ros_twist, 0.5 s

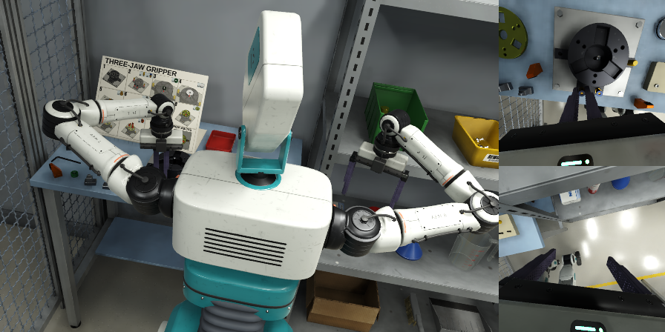R 349 -320 182, 0 0 -100, -34 -94 0, 128. L 420 330 64, 0 0 -100, 28 -96 0, 15. Base. Camera -704 -26 969, 81 5 -58, 15 -98 12

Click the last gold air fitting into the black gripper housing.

right_twist: {linear: {x: 0.000, y: 0.000, z: 0.000}, angular: {x: 0.00, y: 0.00, z: 0.00}}
right_gripper: {position: 0.128}
left_twist: {linear: {x: -0.005, y: -0.003, z: -0.003}, angular: {x: 0.00, y: 0.00, z: 0.00}}
left_gripper: {position: 0.000}
cmd_vel: {linear: {x: 0.000, y: 0.000}, angular: {z: 0.000}}
